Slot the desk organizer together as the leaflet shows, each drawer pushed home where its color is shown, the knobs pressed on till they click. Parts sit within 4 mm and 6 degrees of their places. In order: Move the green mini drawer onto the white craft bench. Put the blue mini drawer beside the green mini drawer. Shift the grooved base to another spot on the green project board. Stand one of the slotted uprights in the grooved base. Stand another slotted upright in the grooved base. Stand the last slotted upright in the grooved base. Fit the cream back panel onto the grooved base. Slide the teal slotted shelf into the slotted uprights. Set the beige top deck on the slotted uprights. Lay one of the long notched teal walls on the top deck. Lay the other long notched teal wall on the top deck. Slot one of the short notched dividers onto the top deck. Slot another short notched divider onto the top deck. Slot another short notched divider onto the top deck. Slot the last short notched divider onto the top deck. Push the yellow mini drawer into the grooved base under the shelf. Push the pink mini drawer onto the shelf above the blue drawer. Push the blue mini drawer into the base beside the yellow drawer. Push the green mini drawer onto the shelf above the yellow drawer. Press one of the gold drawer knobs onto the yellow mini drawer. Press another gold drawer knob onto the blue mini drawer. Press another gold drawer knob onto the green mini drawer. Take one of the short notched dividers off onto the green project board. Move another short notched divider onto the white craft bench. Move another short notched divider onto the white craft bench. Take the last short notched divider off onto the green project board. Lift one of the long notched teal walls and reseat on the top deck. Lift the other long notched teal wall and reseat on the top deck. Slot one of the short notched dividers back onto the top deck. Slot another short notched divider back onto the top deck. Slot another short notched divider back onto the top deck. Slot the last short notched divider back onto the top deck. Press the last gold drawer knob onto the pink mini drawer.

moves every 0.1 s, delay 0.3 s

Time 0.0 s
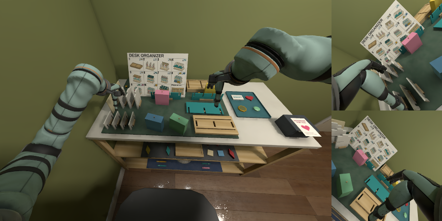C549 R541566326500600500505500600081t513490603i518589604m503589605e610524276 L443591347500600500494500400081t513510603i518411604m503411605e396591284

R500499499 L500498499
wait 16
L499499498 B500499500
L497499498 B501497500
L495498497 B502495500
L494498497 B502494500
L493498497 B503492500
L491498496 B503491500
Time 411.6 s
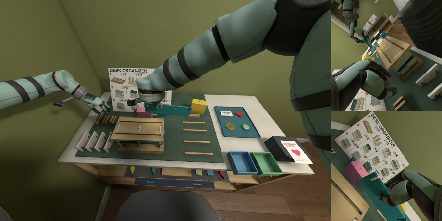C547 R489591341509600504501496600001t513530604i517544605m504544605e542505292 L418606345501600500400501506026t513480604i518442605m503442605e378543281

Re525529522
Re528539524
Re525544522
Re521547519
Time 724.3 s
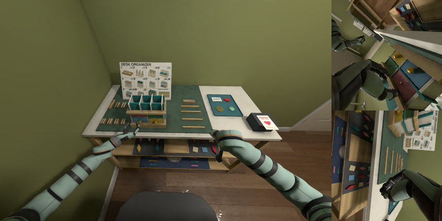C546 R568631321559580511458519589000t512541602i519543605m503539604e607605250 L450632349511493599401499511036t512485605i518437605m503437605e392614245

hold
hold
hold
hold
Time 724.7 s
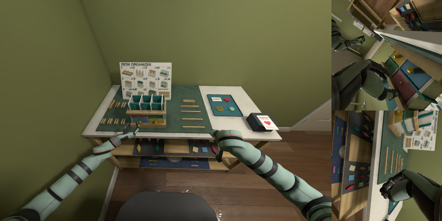C546 R568631321559580511458519589000t513541602i519543605m503539604e607605250 L450632349511493599401499511036t512485605i518437605m503437605e392614245

hold
hold
hold
hold
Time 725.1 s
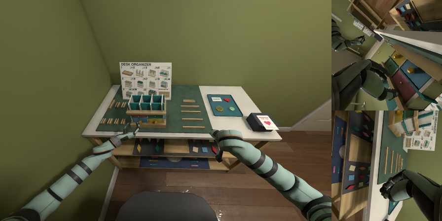C546 R568631321559580511458519589000t512541602i519543605m503539604e607605250 L450632349511493599401499511036t512485605i518437605m503437605e392614245

hold
hold
hold
hold
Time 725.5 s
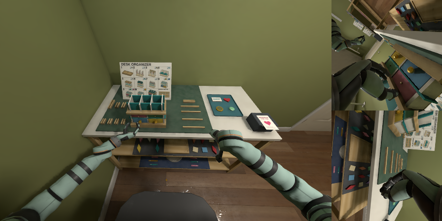C546 R568631321559580511458519589000t512541602i519543605m503539604e607605250 L450632349511493599401499511036t512485605i518437605m503437605e392614245

hold
hold
hold
hold
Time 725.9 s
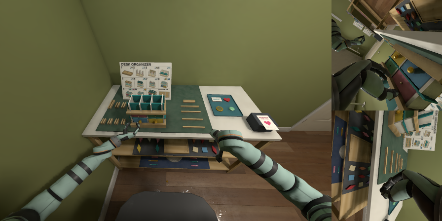C546 R568631321559580511458519589000t512541602i519543605m503539604e607605250 L450632349511493599401499511036t512485605i518437605m503437605e392614245

hold
hold
hold
hold
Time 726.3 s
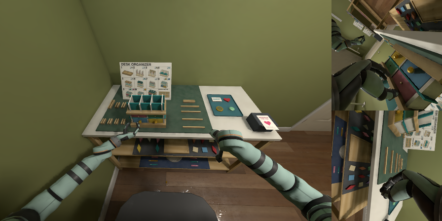C546 R568631321559580511458519589000t512541602i519543605m503539604e607605250 L450632349511493599401499511036t512485605i518437605m503437605e392614245

hold
hold
hold
hold
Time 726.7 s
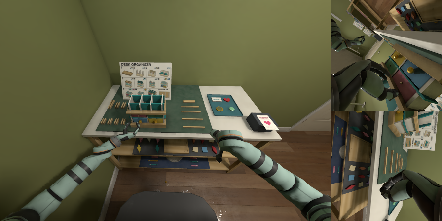C546 R568631321559580511458519589000t512541602i519543605m503539604e607605250 L450632349511493599401499511036t512485605i518437605m503437605e392614245

hold
hold
hold
hold
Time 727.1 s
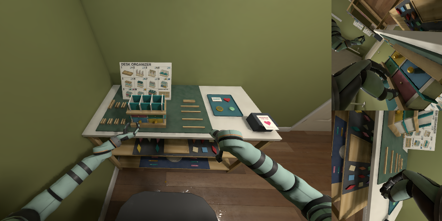C546 R568631321559580511458519589000t512541602i519543605m503539604e607605250 L450632349511493599401499511036t512485605i518437605m503437605e392614245

hold
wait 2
R498497500500499500500t502511495i497491496m501497498 L501497499500501500500
R496496502499498501500t502510496m501498499 L502495499499503499500t500498500
R493494504499496502500t501506497i499494497m500500499 L503492498498505498500t500499500i500501500m500501500
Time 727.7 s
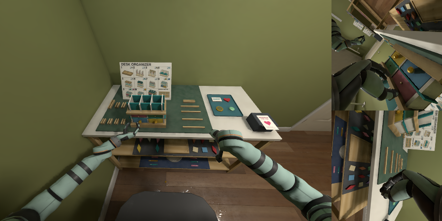C546 R568631321559580511458519589000t512541602i519543605m503539604e607605250 L450632349511493599401499511036t512485605i518437605m503437605e392614245

R490492506499494502500t501498500i500498499m500504501 L503490498497507497500t500498500i500502500m500502500
R487490508498493503500t500488502i500506500m500508501 L505487497496510496500t500496499
R484489510498491504500t500492502i499502500 L506485496496512495500t500497500m500502500
R483488511498490504500t500489501i500506500m500508500 L507484496495513495500t500496500i500502500
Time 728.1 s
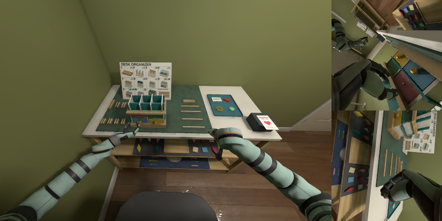C546 R566629323557581513454519587000t513540603i518545605m504540604e607605252 L451630349516495599401501516034t512484605i517437605m503437605e390612246

R483486511497491504500t500496500i500502500m500505500 L507483497494513495500t501492498i500505499m500503499
R482486511497491504500t500492500i500507500m500508501 L507483497494513496500t500499500i500501500m500501500
R481487510497490504500t500497500i500502500m500504501 L506482497493513498500t500495499i500503500m500502500
R479486510498489505500t500493500i500507500m500507500 L505481498492512499500t500503501i500500501
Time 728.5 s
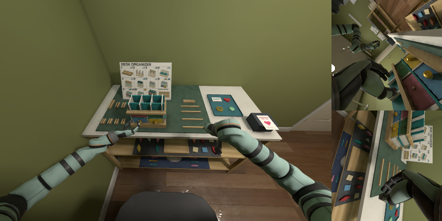C546 R559625328551585517442519579007t513530604i518550605m504548604e606603258 L455624347533501594406510533028t513480605i517440605m503439605e384604253

R478485511498490505500m500505500 L504481500491511500500t500499500i500501500
R479485511497490505500i500504500 L504482501489510502500t500503500
R479486510497490505500 L504481502489510504500t500502500
R479485509498490504500 L504480501489510504500
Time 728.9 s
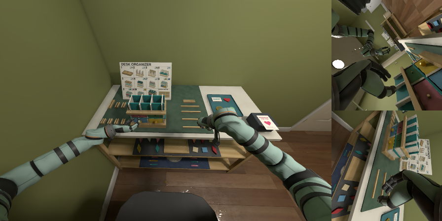C546 R550620333542588520429518568020t513523604i518556605m504555605e603600266 L458617346550510586414518547023t513477604i517442605m503442605e379594261

R480485509498490504500 L504480501488509504500
R479485509497490505500 L503482502488507505500
R477486508497490505500 L501485502488506506500
R477487508498491504500 L500486503488505507500
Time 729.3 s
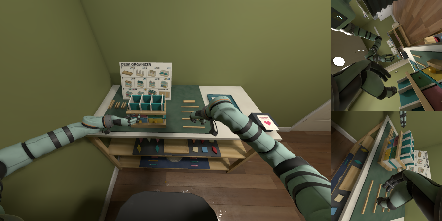C546 R540614338533592522419516556025t513521604i518558605m504558605e599597275 L459610346560527575420522556024t513479604i517442605m503442605e376580270

R478487508498491504500 L499487505488503507500
R479487507498491504500 L497488506488501508500
R479487507498492504500 L497489506488500509500
R480488507498492504500 L497489506488500509500
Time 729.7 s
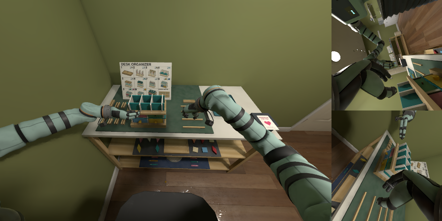C546 R530609343524594522411513543025t513521604i518558605m504558605e593593282 L460604348562546563423525558024t513479604i517442605m503442605e376568278

R480489507498491504500e481496512 L496489506487499509500
R480489507498492504500 L496490506488498510500
R482489507499493504500 L497491506488498509500
R484490506499493503500 L497492505489497509500
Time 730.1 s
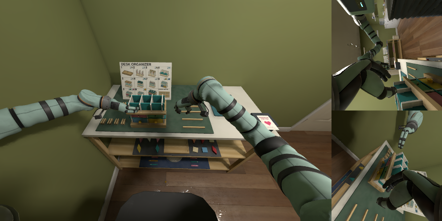C546 R520604347516596521405509530025t513521604i518558605m504558605e587589289 L458601351555564553419525553024t513479604i517442605m503442605e378557283

R485492505499494503500 L497493505490495509500
R486494504499496502500 L497494504490493508500
R488495504499497502500 L497496504491492508500
R489495503500497502500 L497497504491491509500
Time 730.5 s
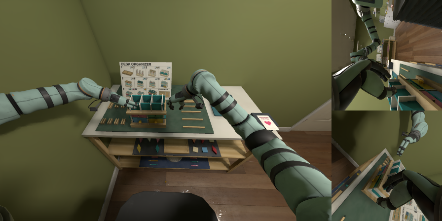C546 R512600350509598520402505519025t513521604i518558605m504558605e579587293 L456598353543580542414522546024t513479604i517442605m503442605e381549287

R490496503500497501500 L497496504491491509500
R490496503499497501500 L498496504491491509500
R490496504499497501500 L497497504491491508500
R491497504500497501500 L497498504492491508500
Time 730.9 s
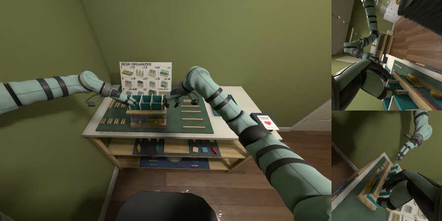C546 R506598352505598519401503514025t513521604i518558605m504558605e574585296 L454598356527590534406516531024t513479604i517442605m503442605e384543290

R490497502500498502500 L498497503492491508500
R492497502500498502500 L499497502493492507500
R494497501500498501500 L499497502495494506500
R497497501 L499498502497496504500
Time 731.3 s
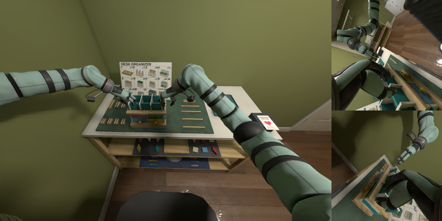C546 R501598355503598518400501509025t513521604i518558605m504558605e569582298 L451598358511596525402507516024t513479604i517442605m503442605e388537292

R499498500 L500499500498498502500
L501498499499499501500
hold
R501498499
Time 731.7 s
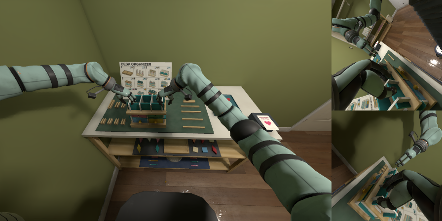C546 R498597356501598517400500507025t513521604i518558605m504558605e566581299 L450598359502598518400501508024t513479604i517442605m503442605e391534295

hold
hold
hold
R502499498
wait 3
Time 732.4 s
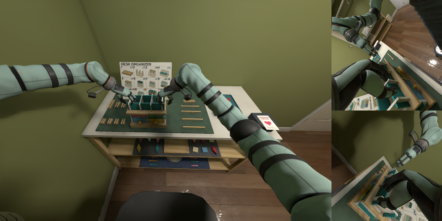C546 R498597356501598518400500507025t513521604i518558605m504558605e566581299 L450597359502598518400500507024t513479604i517442605m503442605e391534295

B504500501
B515502503
B529504505
B537504507
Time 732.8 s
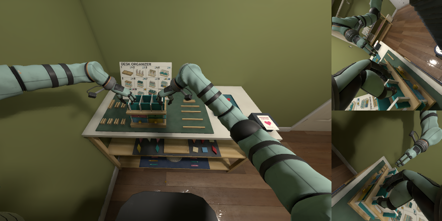C546 R498597356501598518400500507025t513521604i518558605m504558605e566581299 L450597359502598518400500507024t513479604i517442605m503442605e391534295

R500503507499499500500 B536504507
B527504505
hold
hold
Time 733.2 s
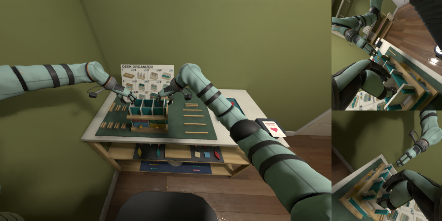C546 R498597357501598517400500507025t513521604i518558605m504558605e566581298 L450598360502598518400500507024t513479604i517442605m503442605e392534294

hold
hold
hold
hold
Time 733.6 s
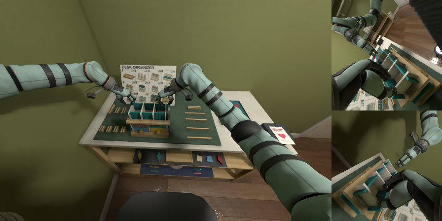C546 R499597354501598518400500506025t513521604i518558605m504558605e567582298 L450597357502598518400500507024t513479604i517442605m503442605e391533293

hold
hold
hold
hold
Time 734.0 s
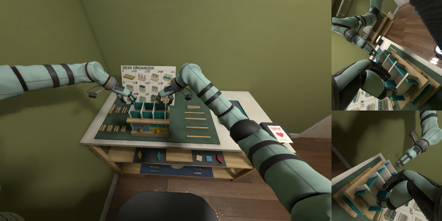C546 R498598356501599517400500506025t513521604i518558605m504558605e566581299 L450598359502598517400500507024t513479604i517442605m503442605e392534295

R501500499 L501500498
R501504502 L501504501
R501508503 L502507503
R501510502 L502509502
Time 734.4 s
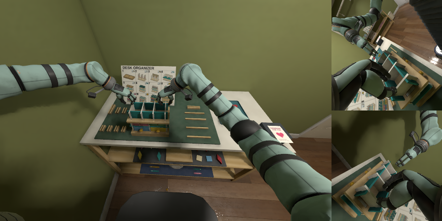C546 R498597356501598518400500506025t513521604i518558605m504558605e566581300 L450597359502598518400500507024t513479604i517442605m503442605e391534295

R501512500 L503511500
R501513499 L503512499
R501513500 L503512499
R501511501 L502511500
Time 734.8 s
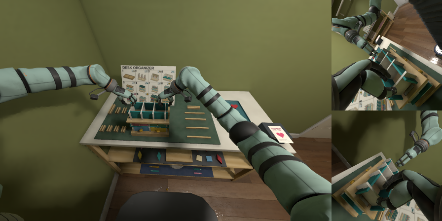C546 R499602357501599517400500506025t513521604i518558605m504558605e566583298 L450602360502598517400500507024t513479604i517442605m503442605e392535295

R501509501 L501509500
R501506500 L501505500
R501503499 L501503499
R501501498 L500501498
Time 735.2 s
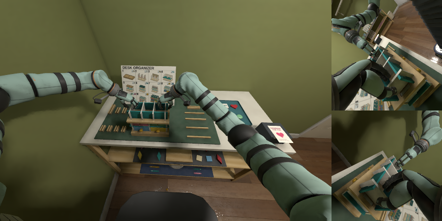C546 R498607358501598517400500506025t513521604i518558605m504558605e565586298 L451607360502598518400500507024t513479604i517442605m503442605e393539297

R501500498
hold
hold
hold
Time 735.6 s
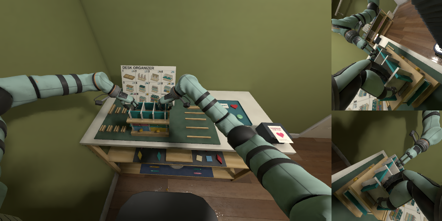C546 R499610358501598517400500506025t513521604i518558605m504558605e565587297 L451609360502598518400500507024t513479604i517442605m503442605e393540298

hold
L502499499
hold
L501498499
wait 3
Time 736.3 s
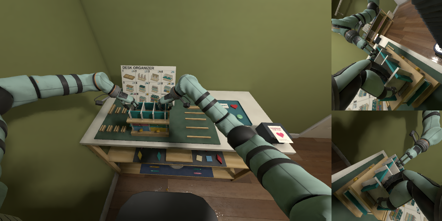C546 R499610358501598517400500506025t513521604i518558605m504558605e565587297 L451609360502598518400500507024t513479604i517442605m503442605e393540298

Rt500504500i500496500m500495500 L501499499t500496500i500504500m500504500
R501499499 L501499500
Rt500504500i500495500m500495500 Li500504500m500505500
Rt500504500i500495500m500495500 Lt500497500i500504500m500505500
Ri500495500m500495500 Lt500497500i500504500m500505500
Rt500503500i500495500m500495500 Lt500497500i500504500m500505500
Rt500503500i500495500m500495500 Lt500497500i500504500m500505500
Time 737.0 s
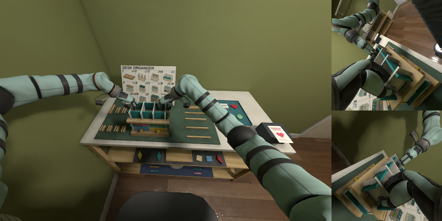C546 R499610358501598517400500506017t513524604i518554605m504553605e565587297 L451609361502598518400500507017t513476604i517446605m503446605e394540298

Rt500504500i500495500m500495500 Lt500497500i500504500m500505500
Rt500504500i500495500m500495500 Lt500497500i500505500m500505500
Rt500504500i500495499m500500499 Lt499497500i500505500m500500499
Rt500502500i500497499m500498499 Lt499496500i500503500m500499499
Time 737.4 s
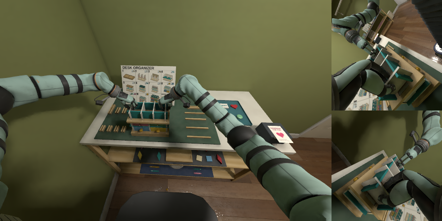C546 R499610358501598517400500506008t513528604i518548605m504548605e565587297 L451609361502598518400500507008t513472604i517451605m503452605e393540298

Rt501508497i499494497m500495497 L501499499t500498500i500503499m500503499
Rt501514495i499490496m500493497 Lt501493498i500507497m500506499
Rt501515494i499489495 Lt502487495i499510495m501507498
Lt502485494i499511495m501507497
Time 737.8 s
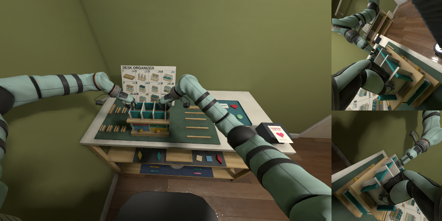C546 R498610358501598517400500506003t513530605i518546606m503546606e565587297 L451609361502598518400500507004t513470605i518454606m503453605e394540298

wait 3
Li499510496
hold
hold
R501497499 L501497499
R501495499 L501495499
R501494499 L501494499
R501494498 L501494498
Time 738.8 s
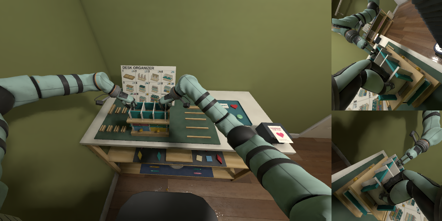C546 R498610358501598517400500506001t513532604i518545605m503545605e565587297 L451609361502598518400500507001t513468604i517455605m504455605e394541298

R501494498 L501493498
R501494498 L501493498
R501494499 L501494499
R501494499 L501494499
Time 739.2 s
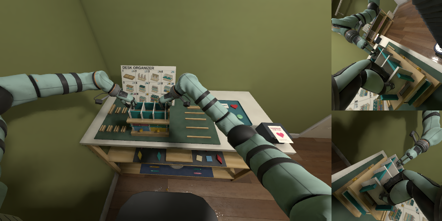C546 R498608358501598517400500506001t513531604i518545605m503545605e565586297 L451608361502598518400500507001t513469604i517455605m504455605e394540298

R501494499 L501493499
R501493498 L501493498
R502493498 L501494498
R502494499 L501494498
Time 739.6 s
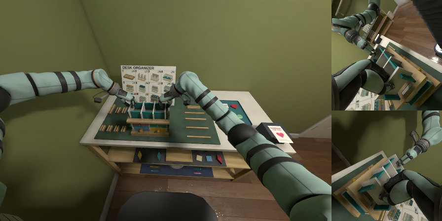C546 R498606358501598517400500506001t513531604i518545605m503545605e565585298 L451606361502598518400500507001t513469604i517455605m504455605e393539297

R501494499 L501494499
R501494499 L501494499
R502494499 L501493499
R502493498 L501493499
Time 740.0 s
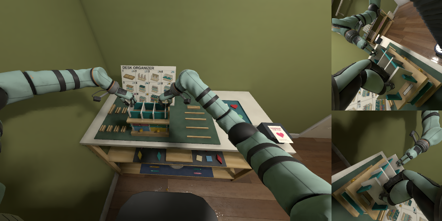C546 R498604358501598517400500506001t513531604i518545605m503545605e565584298 L451604361502598518400500507001t513469604i517455605m504455605e393538297

R501493498 L501494499
R500494499 L501494498
R500495499 L501495498
L501497499
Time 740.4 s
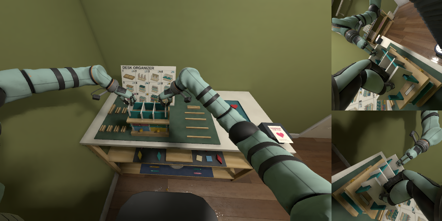C546 R499602358501598517400500506001t513531604i518545605m503545605e565583299 L451602361502598518400500507001t513469604i517455605m504455605e393537297

hold
hold
hold
R502496499 L501496498
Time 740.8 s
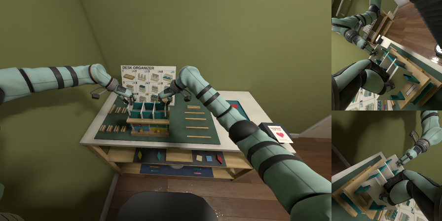C546 R498601358501598517400500506001t513531604i518545605m503545605e565582299 L451601361502598518400500507001t513469604i517455605m504455605e393536297

R502493498 L500493498m500505498
R505490498 L498489498
R509487497 L495486498
R518487495 L487486498
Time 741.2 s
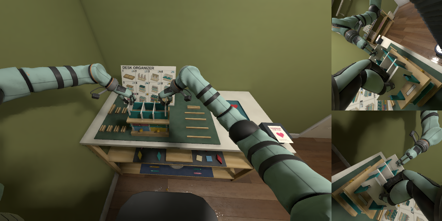C546 R499600358501598517400500506001t513531604i518545605m503545605e565582299 L451600361502598518400500507001t513469604i517455605m504455605e393536297

R528490494 L480488497
R537495493 L475492497
R544500492e529508488 L473496497
R547505492e530511485 L477502497
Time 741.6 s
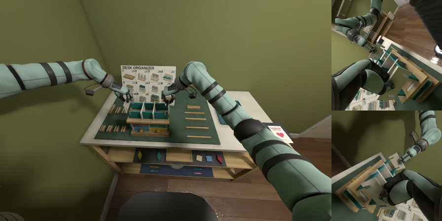C546 R504596357501598518400500506001t513531604i518545605m503545605e569580299 L447595361502598518400500507001t513469604i517455605m504455606e391534295

R547509492e530510484 L482506497
R546513492e528511482 L488510498
R547516493 L492511498
R547516494 L493512497500500501500
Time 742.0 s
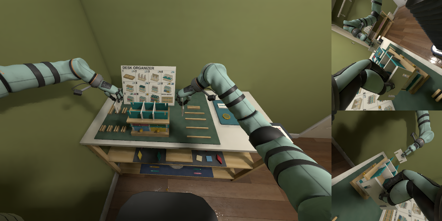C546 R523597353501598518400500506001t513531604i518545605m503545605e582583294 L436595360502598518400501507001t513469604i517455605m504455606e387534291

R547515494 L493513497
R547514494 L493513498
R547514494500500500500 L493513498
R547515494e515505482 L493512497
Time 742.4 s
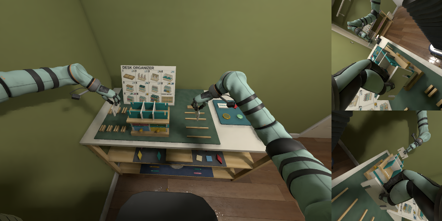C546 R543604350501598518400500506001t513531604i518545605m503545605e594588285 L431601360501598518400500507001t513469604i517455605m504455606e385536290

R546516494e512505484 L493512497
R544516493e511503485 L493513497
R544515492e511502486 L492514497
R545516493 L493513497
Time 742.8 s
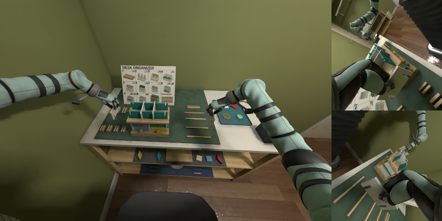C546 R563611348500598518400499506001t513531604i518545605m503545605e603590276 L428607359501598518400500507001t513469604i517455605m504455606e384540290

R544516494499500500500 L493513497
R544515494 L493512498
R544513495 L493512497
R542513495 L493512497
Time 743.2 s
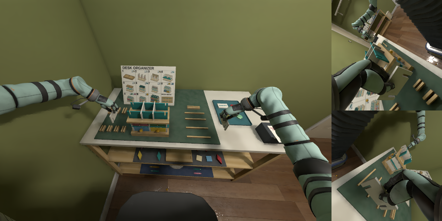C546 R583619345500598518400499506001t513531604i518545605m503545605e608591269 L424614359501598518400500507001t513469604i517455605m504455606e384543290

R540514495 L493513497
R533515495 L494514498
R524516496 L494515499
R514516497 L495515499
